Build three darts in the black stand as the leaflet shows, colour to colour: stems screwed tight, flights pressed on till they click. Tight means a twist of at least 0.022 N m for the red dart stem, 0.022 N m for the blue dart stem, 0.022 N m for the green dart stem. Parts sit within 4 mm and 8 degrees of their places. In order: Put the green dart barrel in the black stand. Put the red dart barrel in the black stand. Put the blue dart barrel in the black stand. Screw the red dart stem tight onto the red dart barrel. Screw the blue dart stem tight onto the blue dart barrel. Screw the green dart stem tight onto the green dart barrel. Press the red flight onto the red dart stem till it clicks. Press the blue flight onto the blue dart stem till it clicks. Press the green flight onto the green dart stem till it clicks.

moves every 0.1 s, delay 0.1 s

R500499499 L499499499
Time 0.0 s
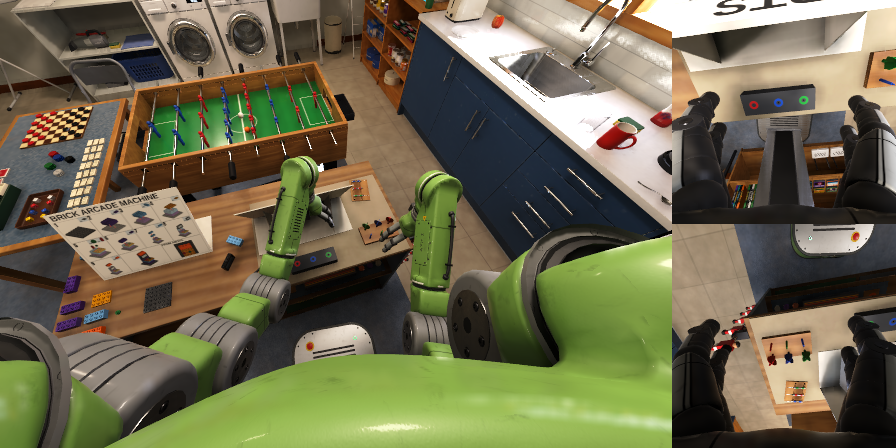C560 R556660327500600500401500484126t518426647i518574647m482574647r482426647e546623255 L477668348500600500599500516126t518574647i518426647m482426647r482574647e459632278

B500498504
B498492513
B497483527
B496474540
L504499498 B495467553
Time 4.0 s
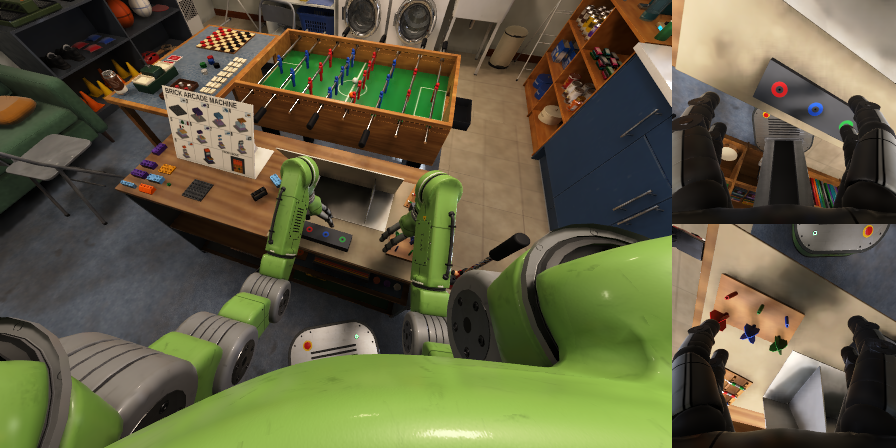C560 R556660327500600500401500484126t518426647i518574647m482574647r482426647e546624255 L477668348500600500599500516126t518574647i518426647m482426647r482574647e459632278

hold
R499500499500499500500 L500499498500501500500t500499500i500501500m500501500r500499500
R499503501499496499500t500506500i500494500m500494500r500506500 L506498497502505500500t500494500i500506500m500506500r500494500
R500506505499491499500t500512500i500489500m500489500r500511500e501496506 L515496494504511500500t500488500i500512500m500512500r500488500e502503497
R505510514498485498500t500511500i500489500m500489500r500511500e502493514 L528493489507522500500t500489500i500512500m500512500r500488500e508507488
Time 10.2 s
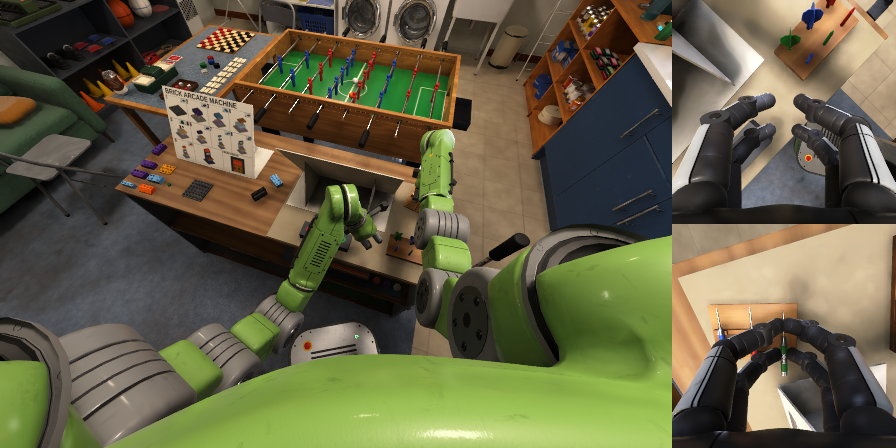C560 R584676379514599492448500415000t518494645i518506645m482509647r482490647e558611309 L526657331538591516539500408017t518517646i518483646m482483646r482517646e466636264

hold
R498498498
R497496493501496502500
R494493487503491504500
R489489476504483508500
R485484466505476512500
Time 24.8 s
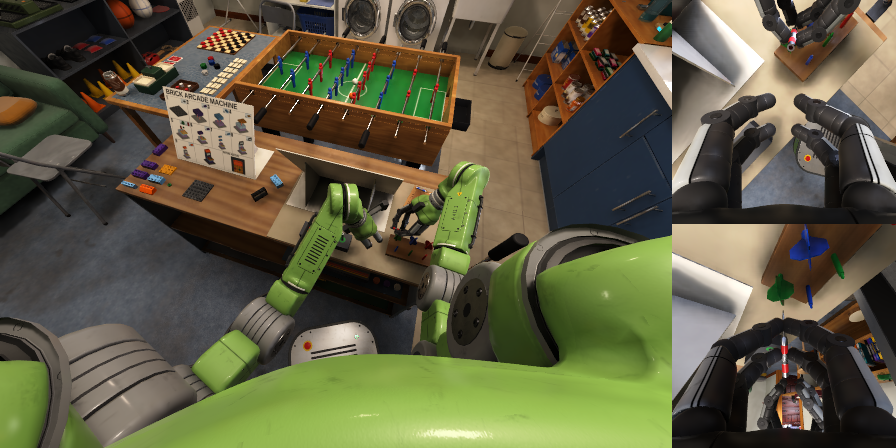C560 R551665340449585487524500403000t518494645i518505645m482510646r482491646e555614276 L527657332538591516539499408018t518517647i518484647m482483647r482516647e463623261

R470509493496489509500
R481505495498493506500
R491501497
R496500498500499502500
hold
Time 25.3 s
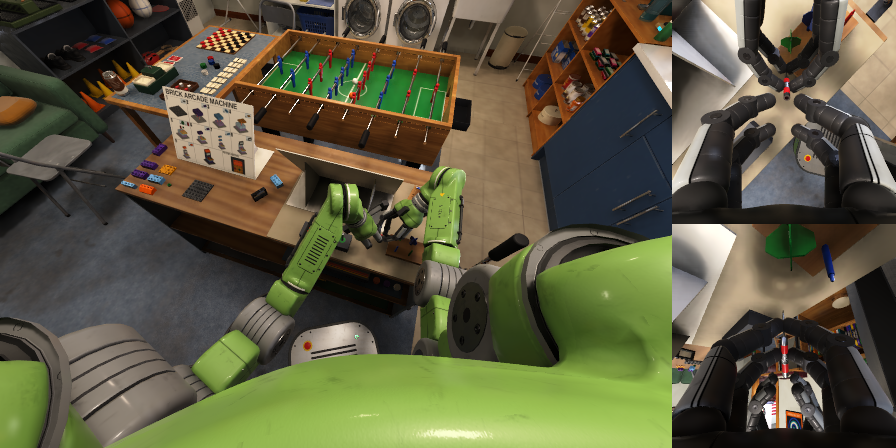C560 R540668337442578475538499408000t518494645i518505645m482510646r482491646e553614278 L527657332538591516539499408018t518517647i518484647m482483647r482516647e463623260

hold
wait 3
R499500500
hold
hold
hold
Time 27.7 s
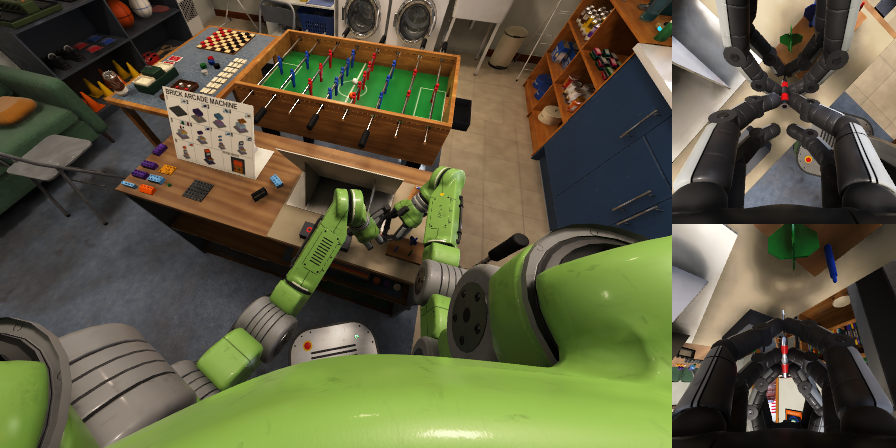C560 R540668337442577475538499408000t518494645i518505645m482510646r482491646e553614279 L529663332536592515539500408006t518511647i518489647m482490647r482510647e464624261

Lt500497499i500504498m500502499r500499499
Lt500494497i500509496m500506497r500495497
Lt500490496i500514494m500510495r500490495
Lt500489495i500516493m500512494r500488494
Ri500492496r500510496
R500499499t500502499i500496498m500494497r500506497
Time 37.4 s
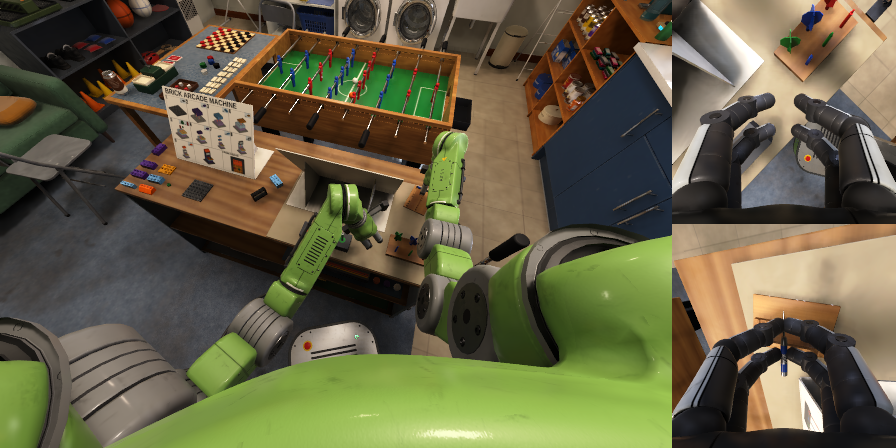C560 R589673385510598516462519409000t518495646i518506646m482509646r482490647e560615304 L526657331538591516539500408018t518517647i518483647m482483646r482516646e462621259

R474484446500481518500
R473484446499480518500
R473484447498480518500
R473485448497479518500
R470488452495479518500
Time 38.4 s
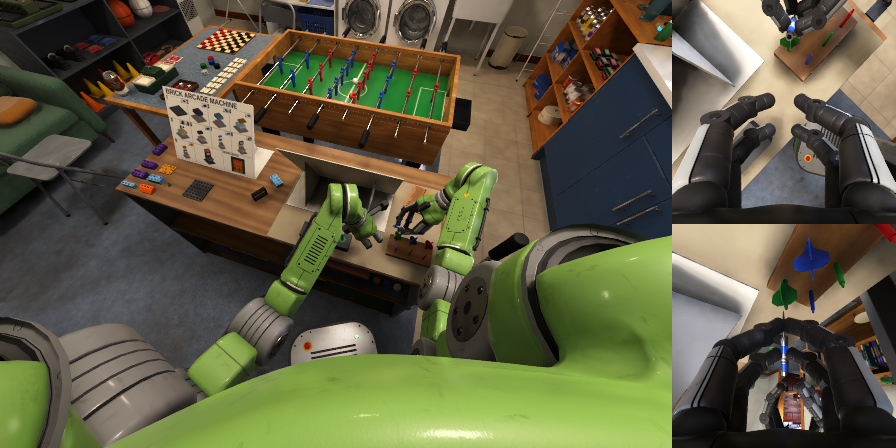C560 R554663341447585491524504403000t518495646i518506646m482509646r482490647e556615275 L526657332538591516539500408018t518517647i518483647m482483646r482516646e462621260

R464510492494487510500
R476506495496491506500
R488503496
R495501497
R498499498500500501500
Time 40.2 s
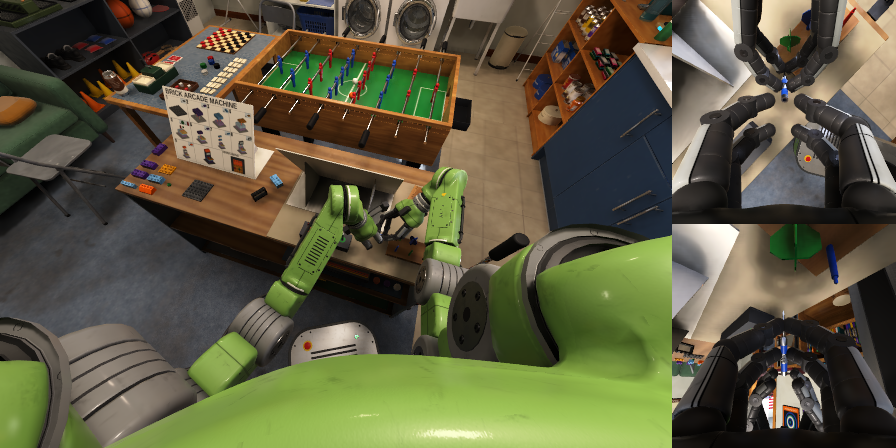C560 R540667337440576475540502408000t518495646i518506646m482509646r482490647e554614279 L527658332538591516539500408018t518517647i518483647m482483646r482516646e463622260

L503510500
L502505500
L500502499
hold
hold
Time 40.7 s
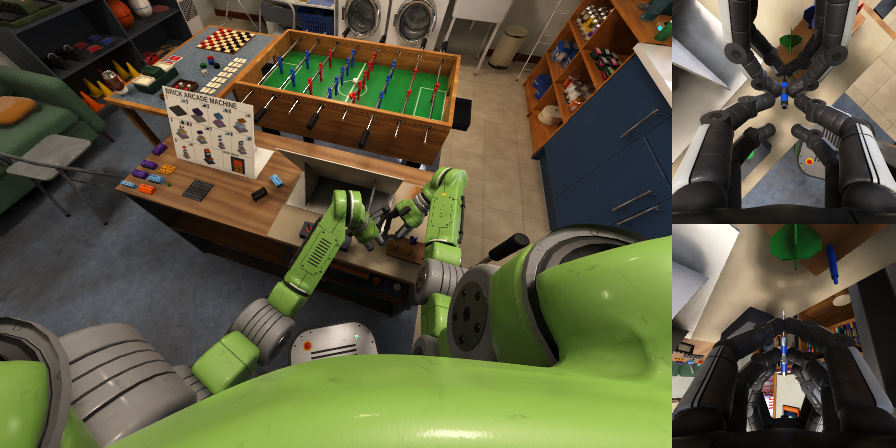C560 R540667337440576475540502408000t518495646i518506646m482509646r482490647e554614279 L529663332538591516539500408018t518517647i518483647m482483646r482516646e463623260

Lt500497500i500503500m500502500r500498500
Lt500495500i500505500m500504500r500496500
Lt500495500i500505500m500504500
Lt500495500i500505500m500505500r500496500
Lt500495500i500505500m500505500r500496500
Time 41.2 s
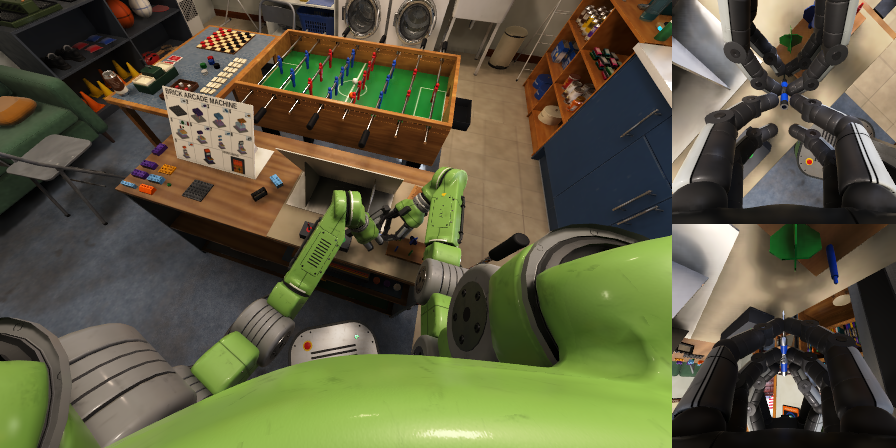C560 R540667337440576475540502408000t518495646i518506646m482509646r482490647e554614279 L529663332538591516539500408009t518512647i518487647m482486646r482513646e463623260

Lt500495500i500505500m500505500r500496500
Lt500500499i500501499m500505500r500496500
Lt500500499m500505500r500496500
Lm500505500r500496500
Lm500501500r500498500
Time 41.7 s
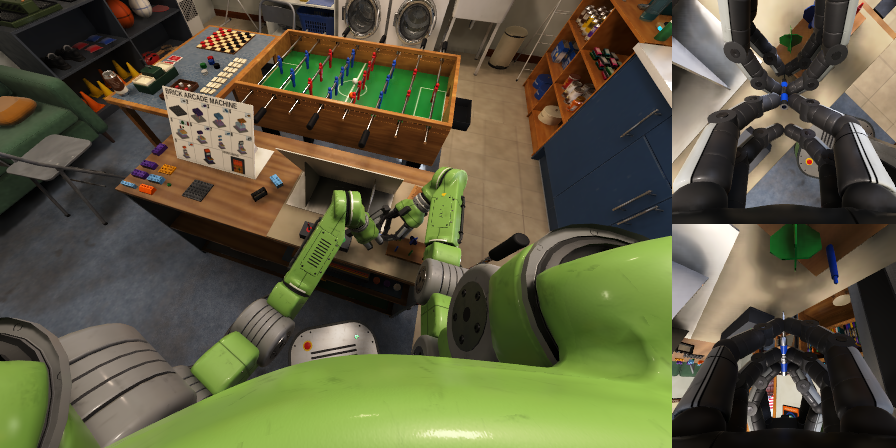C560 R540667337440576475540502408000t518495646i518506646m482509646r482490647e554614279 L529663332538591516539500408006t518511647i518489647m482493647r482508647e463623260

Lt500496499i500507498m500505498r500496498
Lt500492497i500512496m500509495r500491495
R500499499t500502498i500496497m500492496r500508496 Lt500490496i500514494m500513493r500488494
R500498500t500494500i500504500m500501499r500500499
R502496500t500489501i500510501m500507500r500494500 Lt500490496i500513494r500488495
R504494501i500510502m500508500r500493500
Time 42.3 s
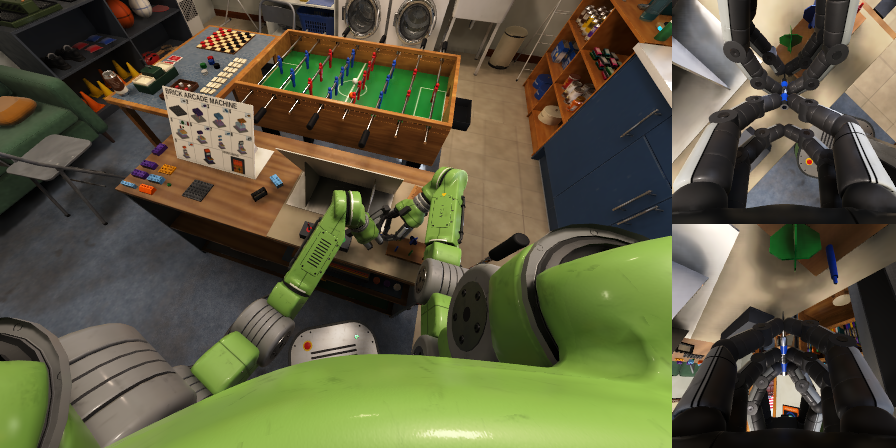C560 R540667337440576475540502408000t518493645i518507645m482510646r482489647e554614279 L529663332538591516539500408003t518510647i518490646m482495646r482506646e463623260

R509491504r500493500
R515490508r500497500e508482514 L499499499500499500500e500501500
R523495514m500501500e513481523 L496499500499495502500
R530502521500499499500i500501500 L492498501498490504500
R536511527499499499500 L485498503496481507500
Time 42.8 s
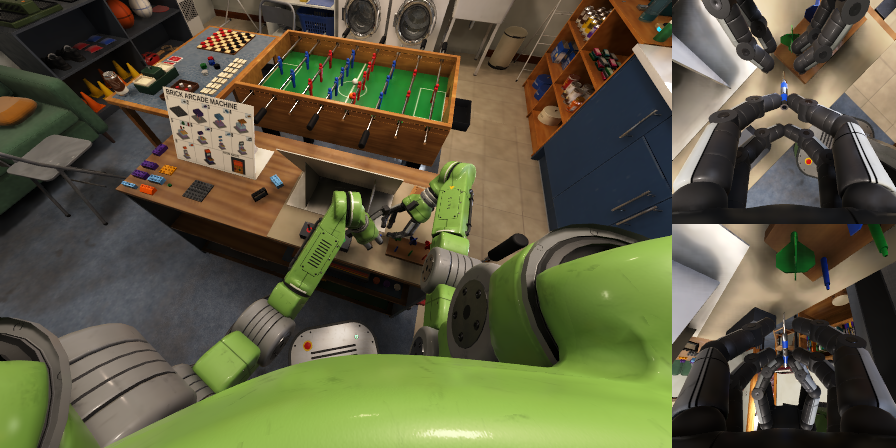C560 R547665341439576475540502408017t518483647i518516647m482517646r482483646e558609285 L528664332536592517542500409003t518509647i518490646m482495646r482506646e463624260

R539517530 L479497505493473510500
R538518529500500499500 L474496507490465511500
R534516525 L470495507487461512500
R524511518501500498500e518500525 L468495507485458511500
R515507511e511503515 L467495508483458509500
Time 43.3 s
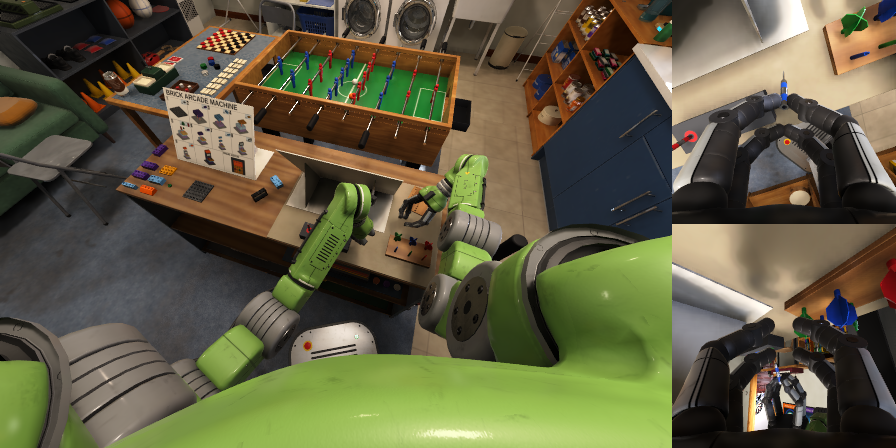C560 R565673355440575472541500409017t518483647i518517647m482517646r482483646e570606305 L516663335512598515580499440003t518509647i518490646m482495646r482506646e466620263

R506503504e504504506 L466495509482458506500
R502499501501500499500e501502502 L465494509482458503500
R499499499e500503501 L466496508482460501500
L468499507483463499500e489486525
L474502506487470498500e488490519
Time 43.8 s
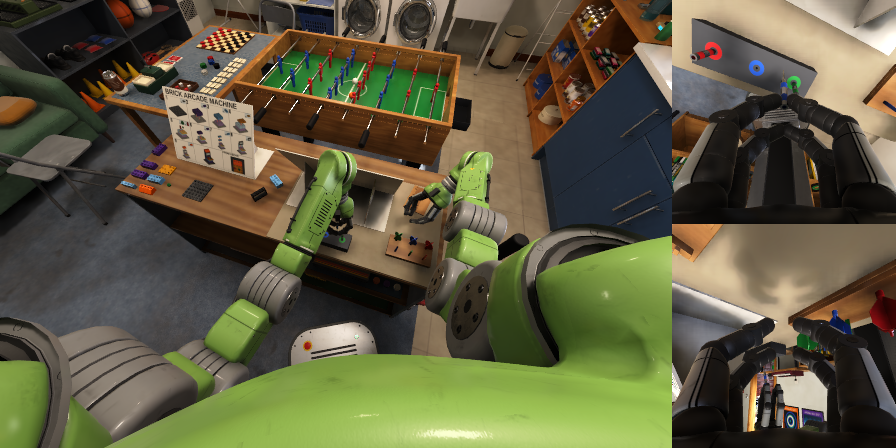C560 R570674358441576473541500409017t518483647i518517647m482517646r482483646e573605308 L499660339502599487600499510003t518509647i518490646m482495646r482506646e466611277

L481504504491478497500e489496512
L489505502495488498500e493501507
L495504500498495500500e497502503
L499502499e500501501
L499501499501500500500e500501501
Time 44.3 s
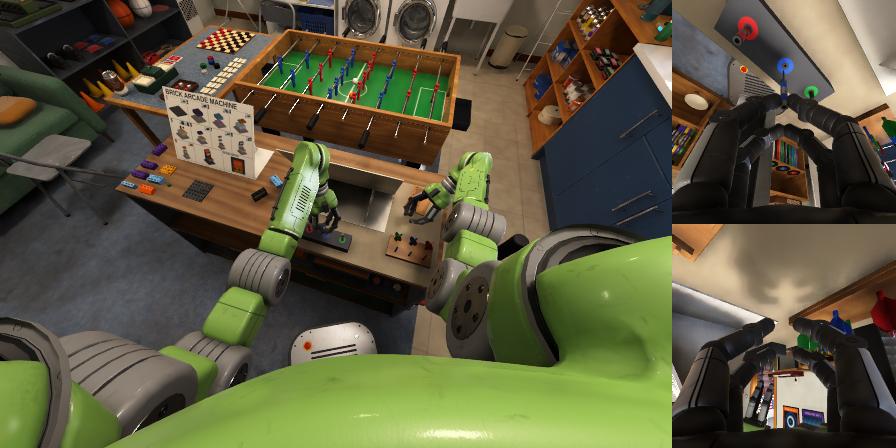C560 R570674358441576473541500409017t518483647i518517647m482517646r482483646e573606308 L491662341512596475590500543003t518509647i518490646m482495646r482506646e462609283

hold
hold
hold
L499500499501500499500
L499502499502500497500
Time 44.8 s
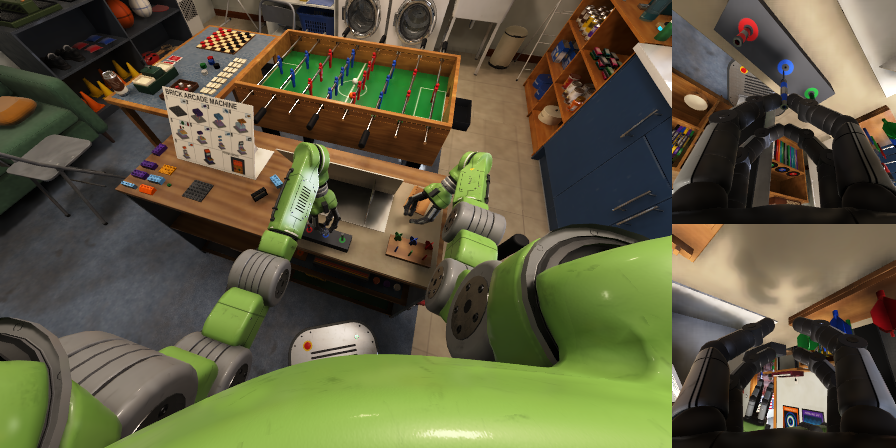C560 R570674358441576473541500409017t518483647i518517647m482517646r482483646e573606308 L491663341512596475590500543003t518509647i518490646m482495646r482506646e462610283

L499504499502500496500
L499505499
L499505499
L499505499
L499505499
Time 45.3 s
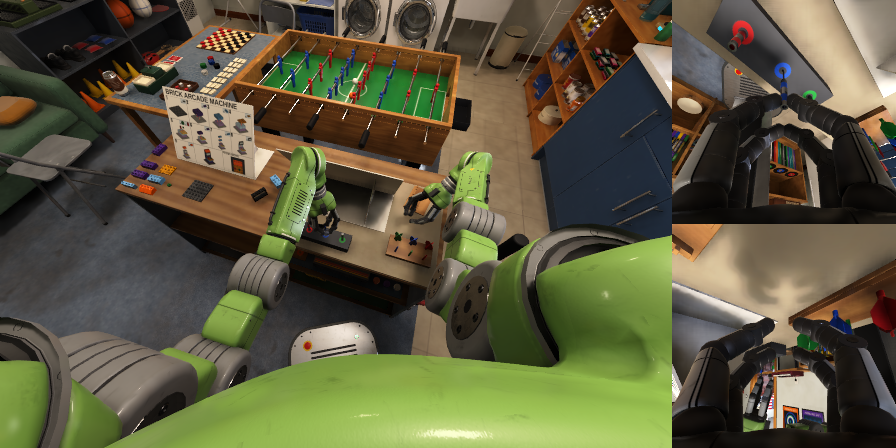C560 R570674358441576473541500409017t518483647i518517647m482517646r482483646e573606308 L491665341515596477590496543003t518509647i518490646m482495646r482506646e461612282

L499506498
L499499498
hold
Li500510496m500512494
hold
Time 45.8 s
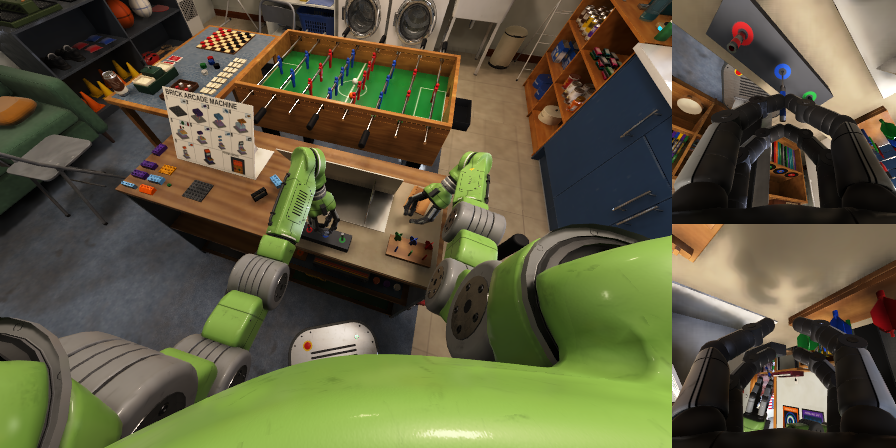C560 R570674358441576473541500409017t518483647i518517647m482517646r482483646e573606308 L491665341515596477590496543000t518506645i518494644m482496645r482505646e461613281

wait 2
Lm500512495
Lt500499499i500503498m500505497r500495497
L499499499t500507501i500493501m500494500r500506500
Lt500512501i500487502m500487501r500512501
Lt500511501i500487502m500487501r500512501
hold
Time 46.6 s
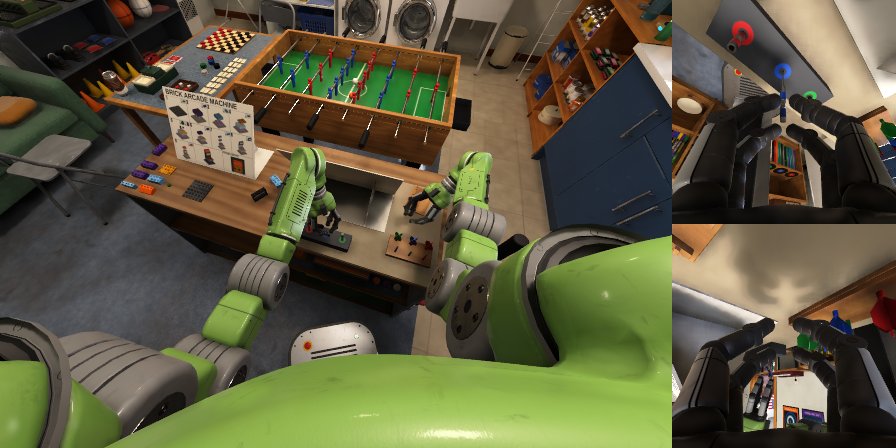C560 R570674358441576473541500409017t518483647i518517647m482517646r482483646e573606308 L491665341515596477590496543012t518515646i518487646m482488646r482513646e461613281

hold
hold
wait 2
L500499498501500501500
L501499496503500502500
L502500493507500504500
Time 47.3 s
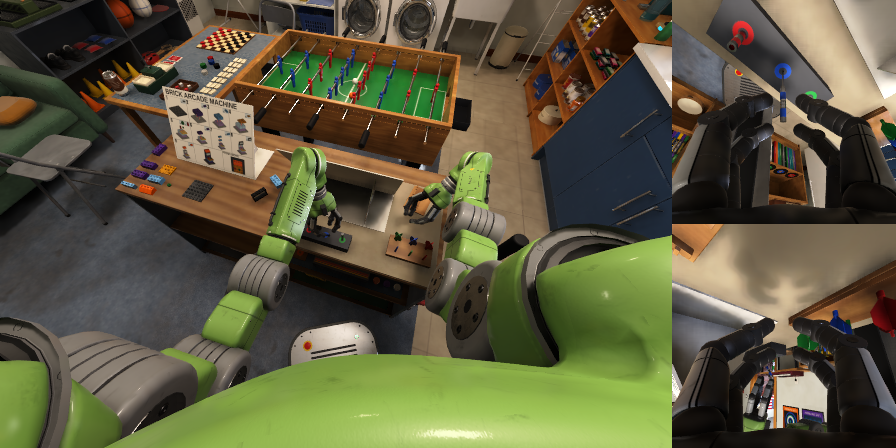C560 R570674358441576473541500409017t518483647i518517647m482517646r482483646e573606308 L491665341515596478590496543022t518519647i518481647m482481647r482519647e461613281

L503502490511500506500
L504503487515501508500
L505503485516501509500
L505503486516500510500
L505504487516500509500
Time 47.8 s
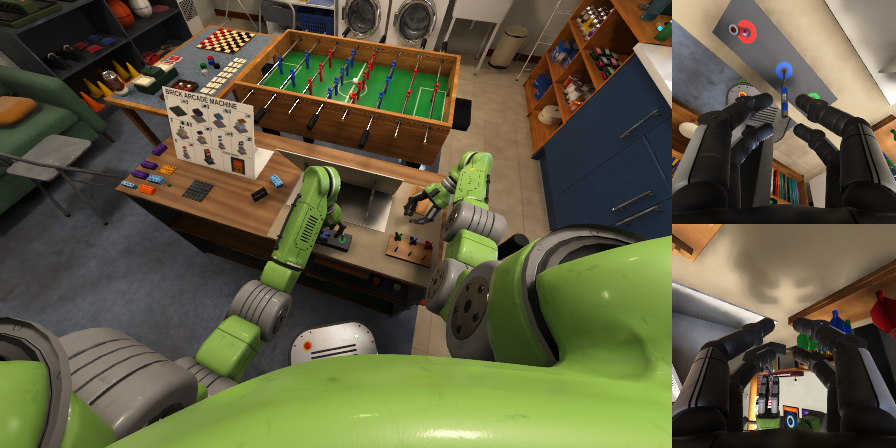C560 R570674358441576473541500409017t518483647i518517647m482517646r482483646e573606308 L493667337502600500591498541022t518519647i518481647m482481647r482519647e461619269

L505504487515500509500
L504503489512500507500
L502502493508500504500
L501501496505501502500
L500500497
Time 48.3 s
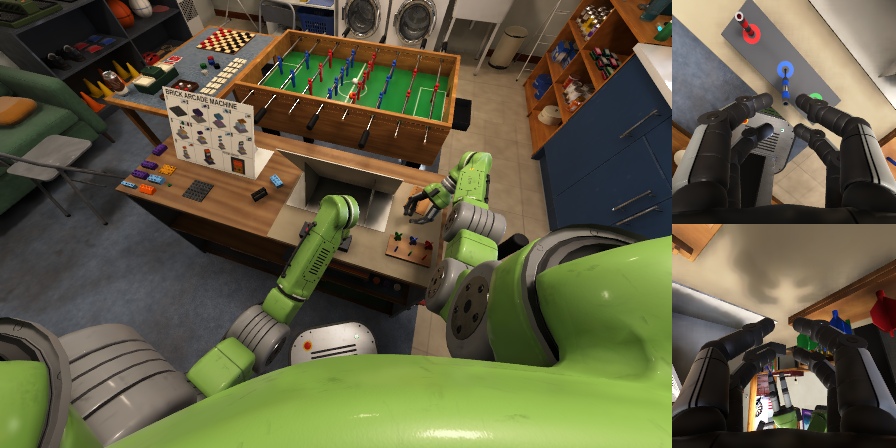C560 R569674358441576473541500409017t518483647i518517647m482517646r482483646e573606309 L495668333490597521591500541022t518519647i518481647m482481647r482519647e460625257

hold
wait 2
L499500499
L499501500
L499503500
L499504500500499501500
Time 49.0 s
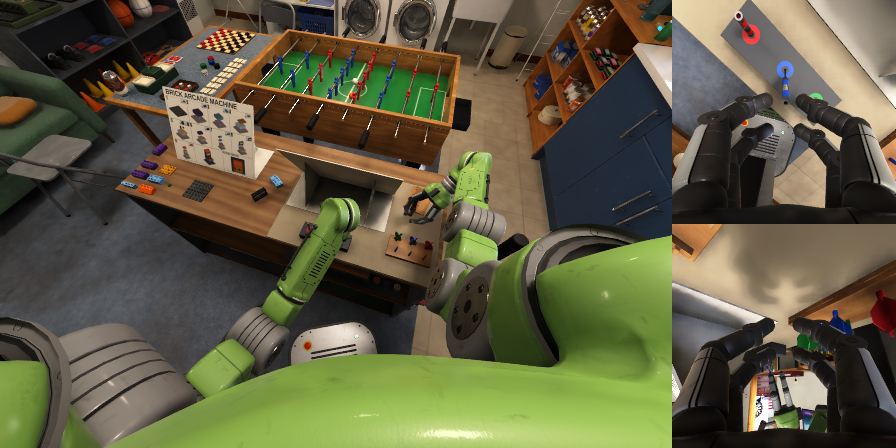C560 R569674358441576473541500409017t518483647i518517647m482517646r482483646e573606309 L495669333490597522591500541022t518519647i518481647m482481647r482519647e460626256

L499504500
hold
L499501499
L499500499
Lt500495500i500505500m500505500r500494500
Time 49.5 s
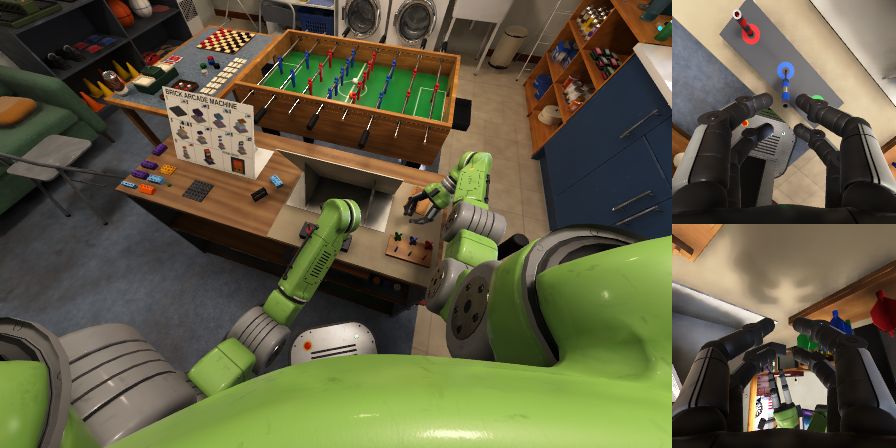C560 R569674358441576473541500409017t518483647i518517647m482517646r482483646e573606308 L495670333489597522591501542022t518519647i518481647m482481647r482519647e460626256

hold
Lt500495500i500505500m500505500
Lt500495500i500505500m500505500r500494500
Lt500495500i500505500m500505500r500494500
Lt500495500i500505500m500505500r500494500
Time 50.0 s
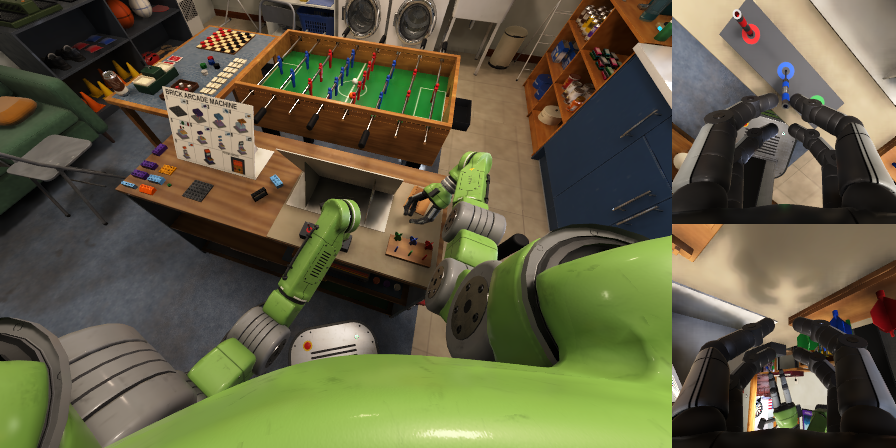C560 R569674358441576473541500409017t518483647i518517647m482517646r482483646e573606309 L495670333489597522591501542009t518512647i518487647m482487647r482512647e460626256

Lt500495500i500505500m500505500r500494500
Lt500500499i500501500m500505500r500495500
Lt500500499m500505500
Lt500495498i500507497m500504498r500495497
Lt500490497i500512495m500509495r500490495
Lt500488495i500516493m500512493r500486492
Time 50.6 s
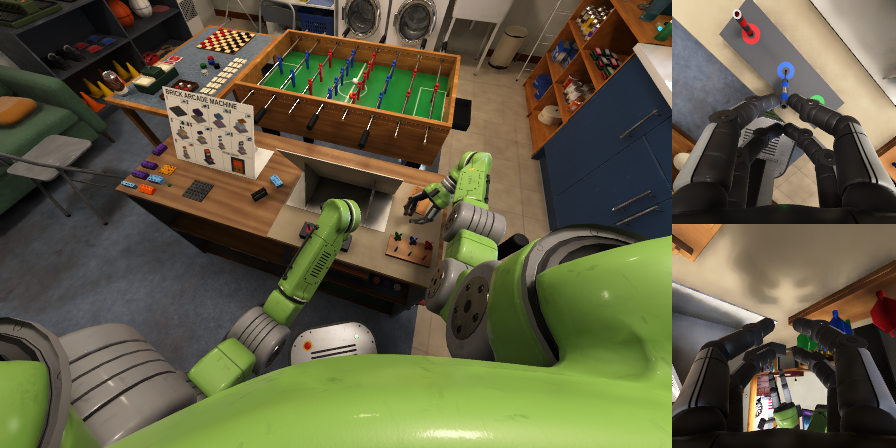C560 R569674358441576473541500409017t518483647i518517647m482517646r482483646e573606309 L495670333489597522591501542005t518510647i518489647m482493647r482506647e460626256

hold
L499499500498500499500
L499497501496500498500t500491496r500488494
L498496502495500498500
L497496503494500497500
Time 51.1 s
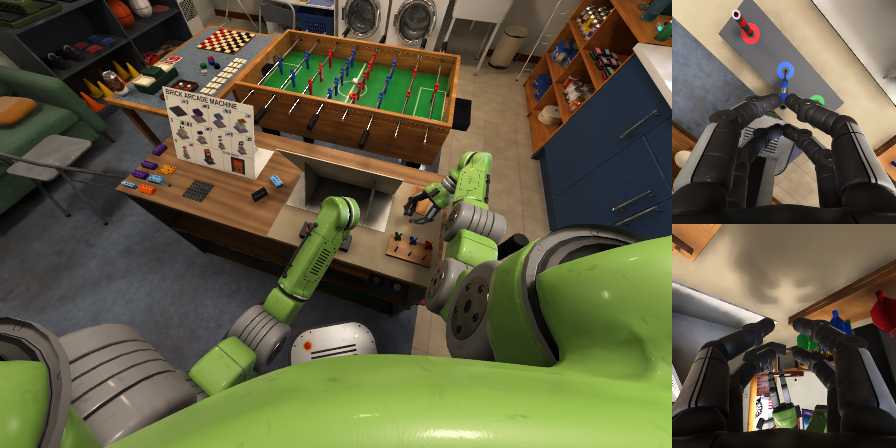C560 R569674358441576473541500409017t518483647i518517647m482517646r482483646e573606309 L495670333490598520591501541003t518508646i518490647m482493646r482505646e461625257

L497496504493500497500t500493497i500511495m500508496r500492496
L497496505492500497500t500496498i500508497m500504498r500495498
L498496504492500497500
L497496504492500497500r500495498
L497496505492500497500
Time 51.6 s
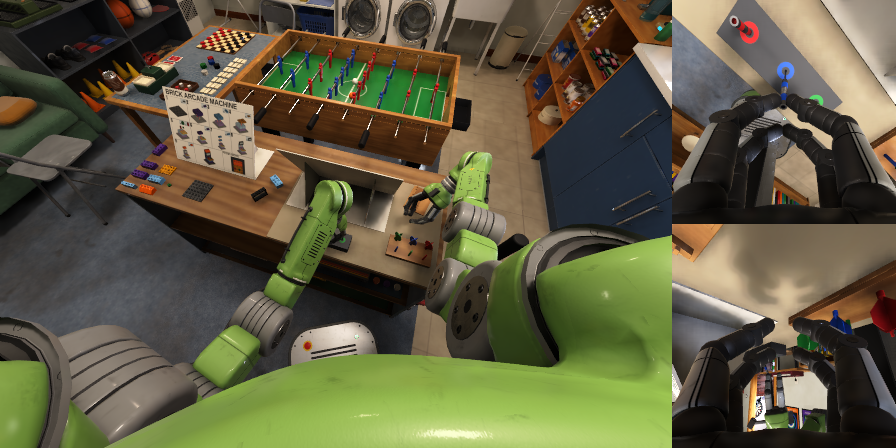C560 R569674358441576473541500409017t518483647i518517647m482517646r482483646e573606308 L494669335495600507591502541004t518509647i518490647m482493646r482505646e462622264

L497496505491500496500
L497496505491500496500
L496497505492500496500
L497498505492500497500
L497498505492500497500
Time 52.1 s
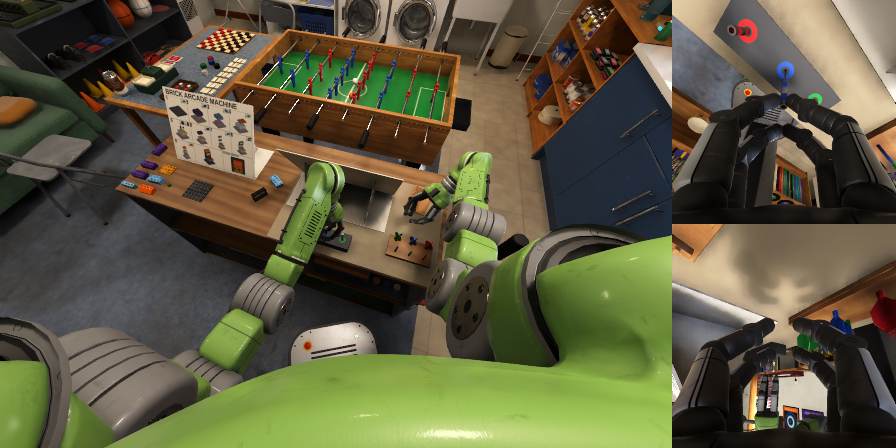C560 R569674358441576473541500409017t518483647i518517647m482517646r482483646e573606308 L493667338501600491591502541004t518509647i518490647m482493646r482505646e463617273

L497497505492500497500
L496498505493500497500
L497498504493500497500
L497499504494500497500
L498499503495500497500
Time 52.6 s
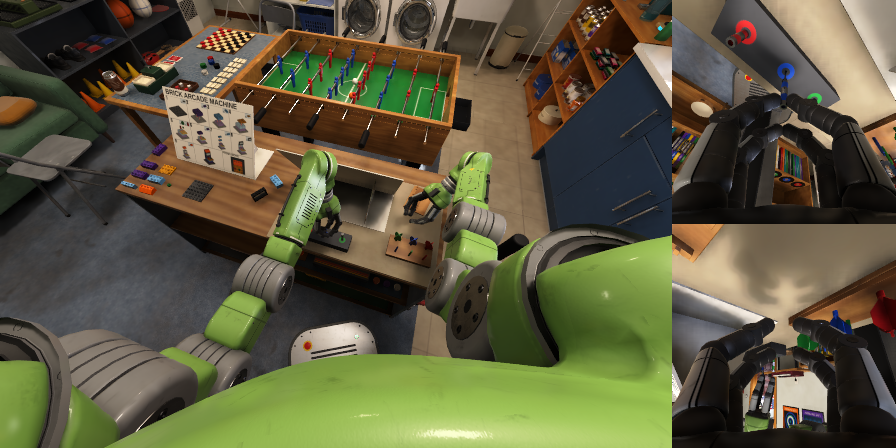C560 R569674358441576473541500409017t518483647i518517647m482517646r482483646e573606308 L492667340506597477591504540004t518509647i518490647m482493646r482505646e463612281

L498499501
hold
hold
hold
L499501499
